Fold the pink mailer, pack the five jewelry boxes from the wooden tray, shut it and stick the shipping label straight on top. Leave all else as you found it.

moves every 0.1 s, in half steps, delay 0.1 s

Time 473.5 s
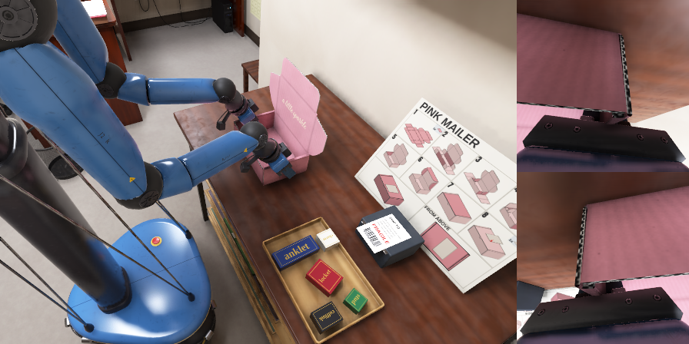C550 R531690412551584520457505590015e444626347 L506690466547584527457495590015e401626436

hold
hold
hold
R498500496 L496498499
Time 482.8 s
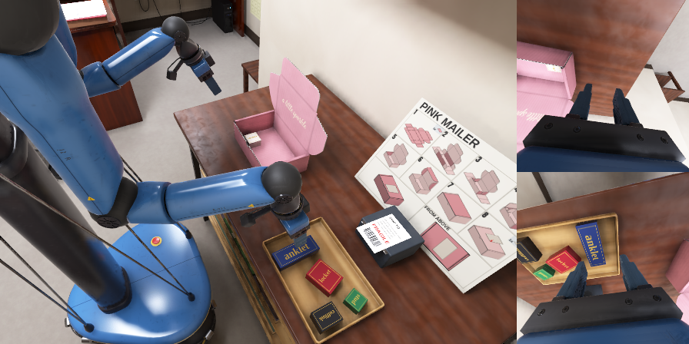C550 R527670344521597512453499588061e435627337 L468657476538591518457500590040e378626429

R503500481
hold
hold
hold
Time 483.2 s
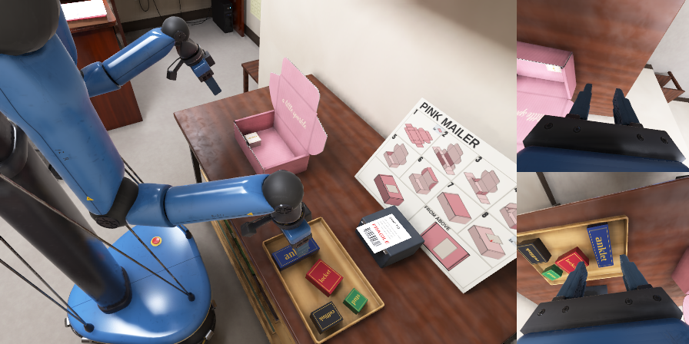C550 R527671342521597511453500588061e436627337 L468657476538591518457500590040e378626429

R508532499
R516564500
R516570500
R511562502
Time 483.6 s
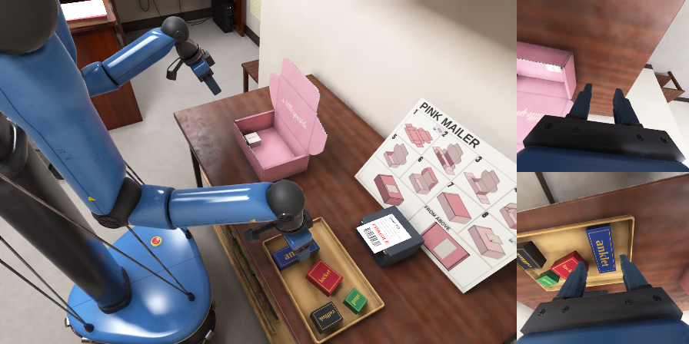C550 R530681342521597511453500588061e437627337 L468657476538591518457500590040e378626429

R510552504
R507538504500500500478
R504520501
hold
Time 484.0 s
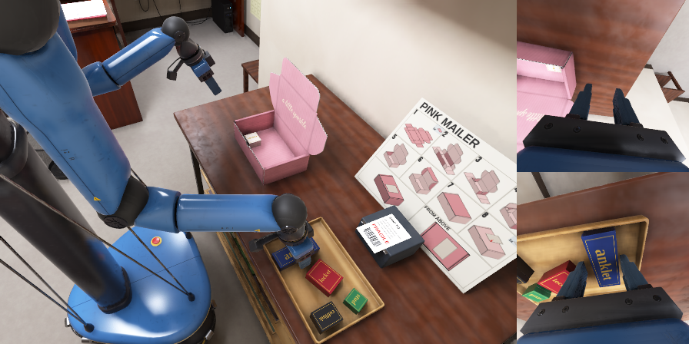C550 R531690343521597511452500588061e439627337 L468657476538591518457500590040e378626429

hold
hold
hold
R500492500
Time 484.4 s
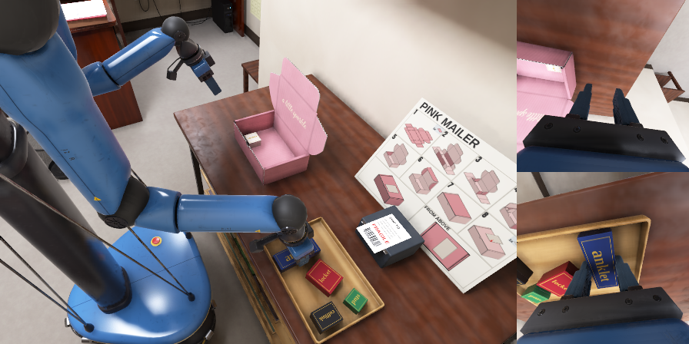C550 R531690343521597511453500588044e439627337 L468657476538591518457500590040e378626429

R500458503500500500494
R501422508
R502414534
R507424568
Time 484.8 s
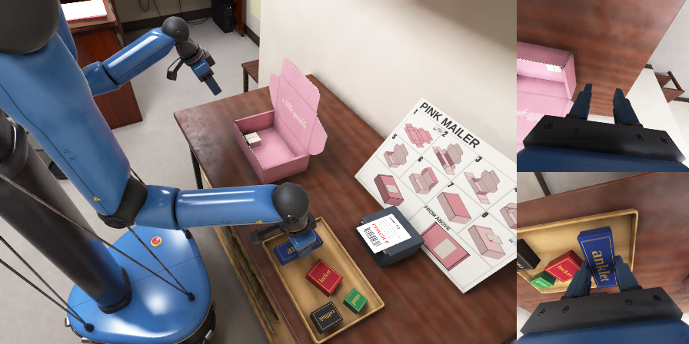C550 R532677346521597511453500588044e439627337 L468657476538591519457500590040e378626429

R513448600500502503500
R516470624
R515480631499502501500
R512482631500502500500
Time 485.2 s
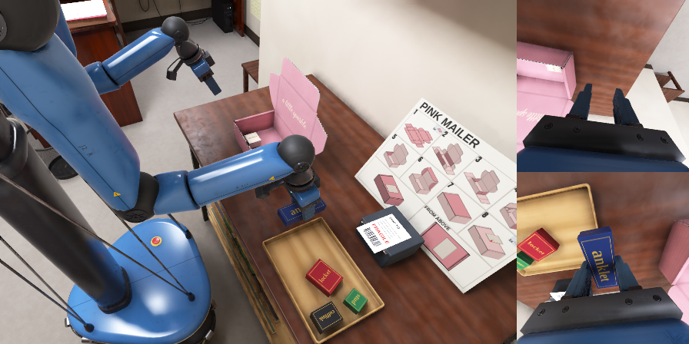C550 R535668371520598509454501589044e448626341 L468657476538591519457499590040e378626429

R504484632501502501500
R491488634503502500500
R472496631
R458500626501502499500
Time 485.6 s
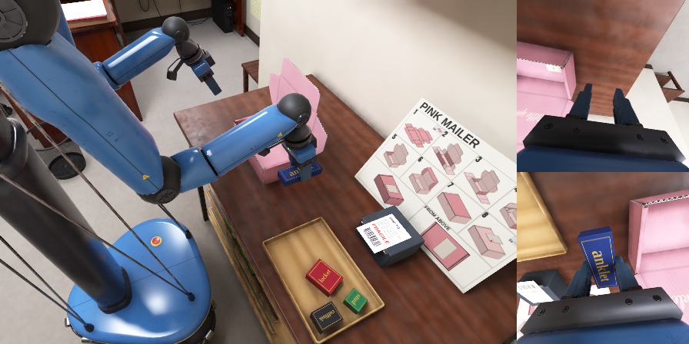C550 R533666400520597509456501590044e455623351 L468657476538591519457499590040e378626429

R456502616
R461502599503502497500
R471502565
R485502535
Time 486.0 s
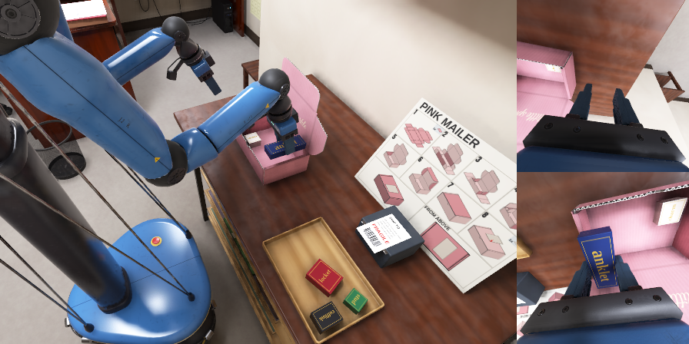C550 R524667421522597509457501590044e455622359 L468657476538591518457500590040e378626430

R494500513
R497500503
hold
R500500500
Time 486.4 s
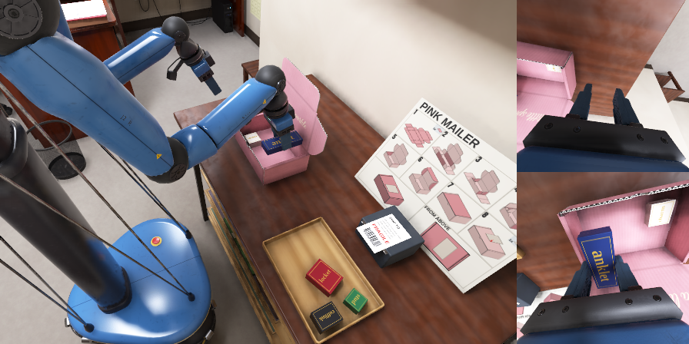C550 R524667423522597510457500590044e455621360 L468657476538591518457500590040e378626429

R500506500
R500542503
R500580503501500501500
R499594501
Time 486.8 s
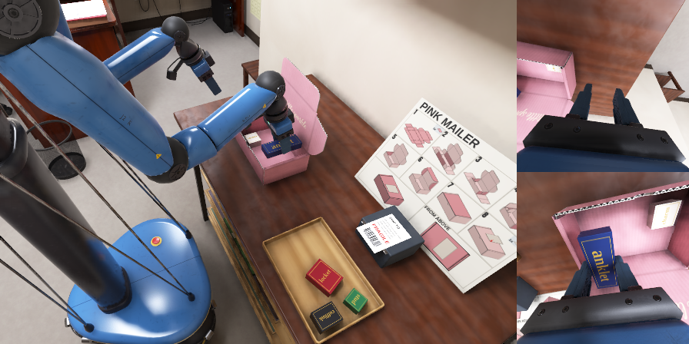C550 R524676423521597510457500590044e455621360 L468657476538591518457500590040e378626429

R499586499
R499560499
R500534500500500500515
R500514500500500500506
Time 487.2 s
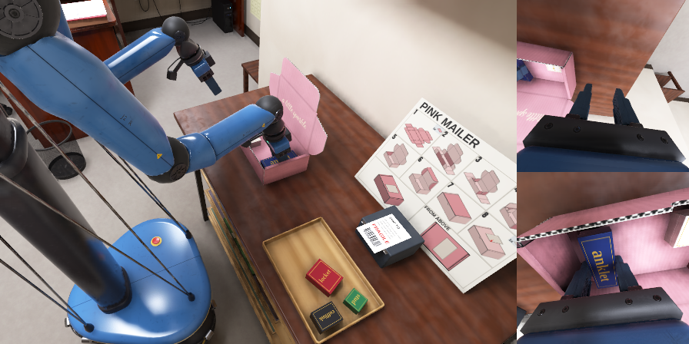C550 R524690423521597510457500590044e456621360 L468657476538591518457500590040e378626429

hold
hold
hold
hold
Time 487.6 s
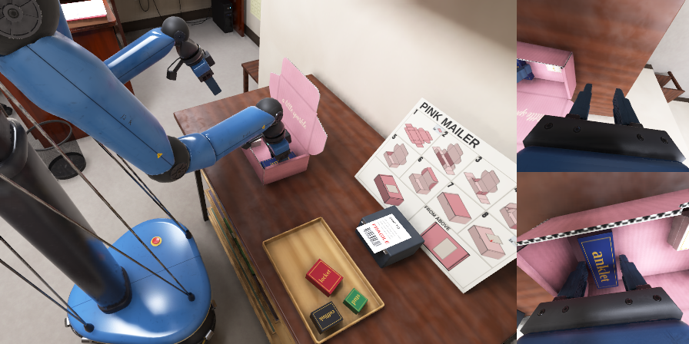C550 R524691423521597511457500590050e456621360 L468657476538591518457500590040e378626429

hold
hold
R500452500
R500408497500502500522
R508400475500510500500
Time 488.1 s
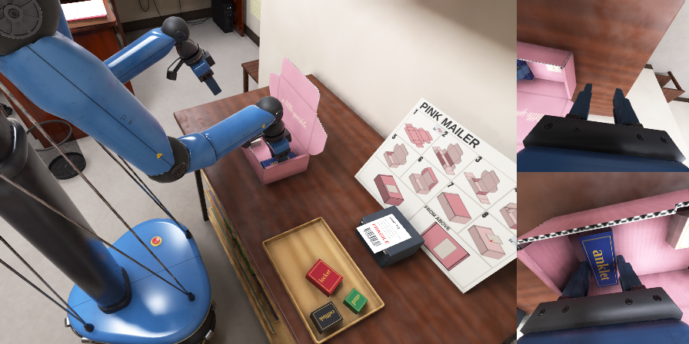C550 R524683423521597511457499590050e455622359 L468657476538591518457500590040e378626429

R520418448500520500500
R535450413499532501500
R546480385499544501500
R546494373499550501500
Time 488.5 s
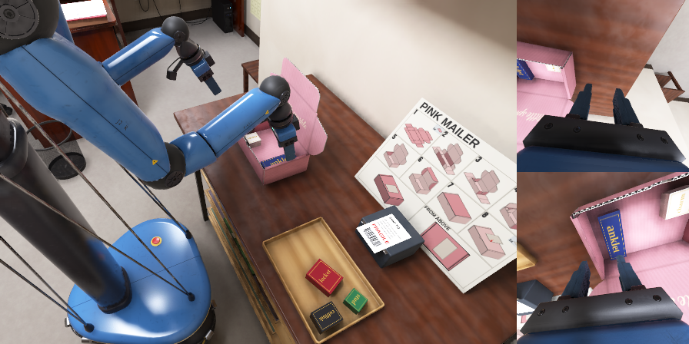C550 R529669409523597506475499597050e454623353 L468657476538591518457500590040e378626429

R540498367499550499500
R527502364499550499500
R519504364499548501500
R516506364499548501500
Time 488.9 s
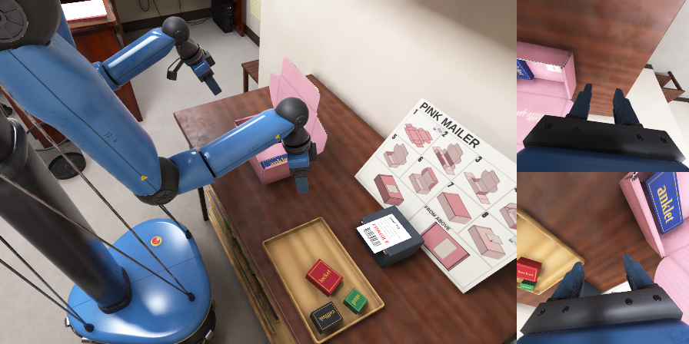C550 R537669380523597498512499599072e452625345 L468657476538591518457500590040e378626429

R517506363499548499500
R519506364499548499500
R518506366497548500500
R515504374497546500500
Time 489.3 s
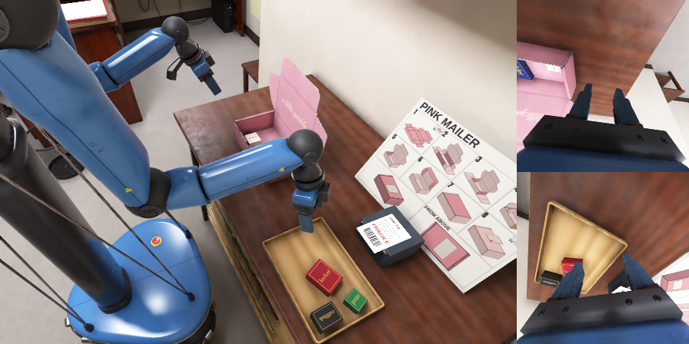C550 R541670350521597490546499589072e451625340 L468657476538591518457500590040e378626429

R512502390499540499500
R508502424499526499500
R505502459497514500500
R503500484497506500500
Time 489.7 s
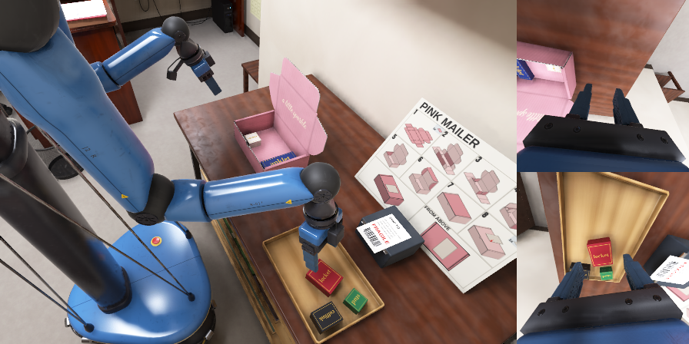C550 R543671330518597485567500574072e453625337 L468657476538591518457500590040e378626429

hold
hold
hold
R508532494
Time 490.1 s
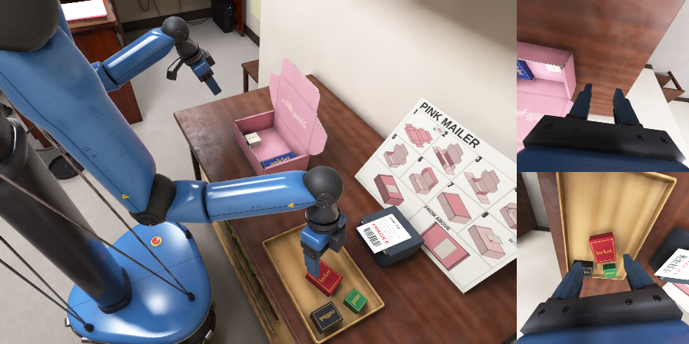C550 R543671329517597483568500573072e454625337 L468657476538591518457500590040e378626429

R516562491
R516568491
R515560492501500499500
R511548494
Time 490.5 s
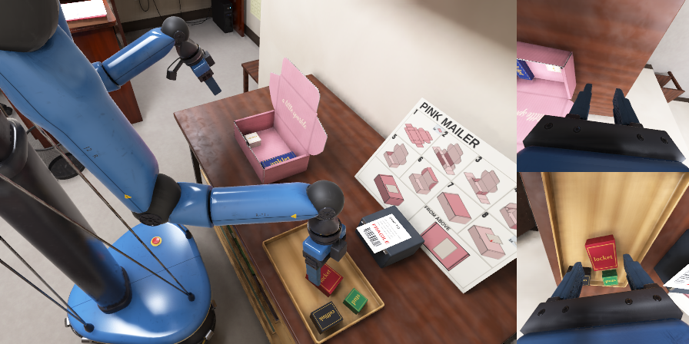C550 R546683327517597483568501573072e456624337 L468657476538591518457500590040e378626429

R507536495500500500478
R503520497
R501506499
hold
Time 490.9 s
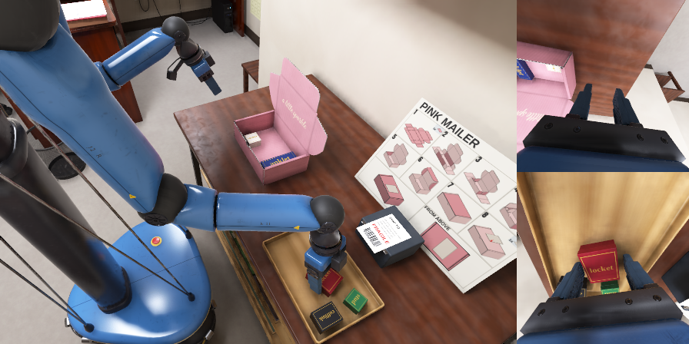C550 R548690326517597484568500573066e458624337 L468657476538591518457500590040e378626429

hold
hold
R500492500
R500456500501500499494
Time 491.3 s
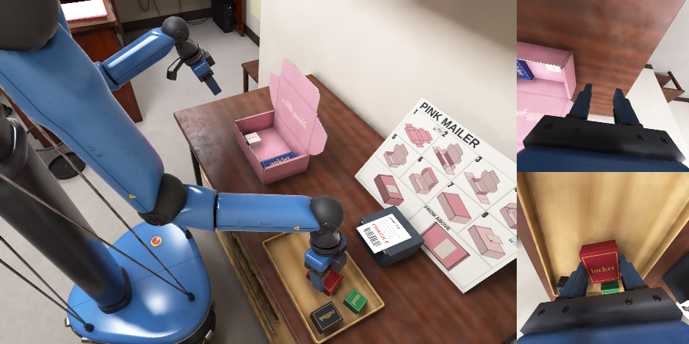C550 R548690326517597484568500573055e458624337 L468657476538591518457500590040e378626429

R499420507500498500500
R491414537500488500500
R483430573500478500500
R477456608500468500500
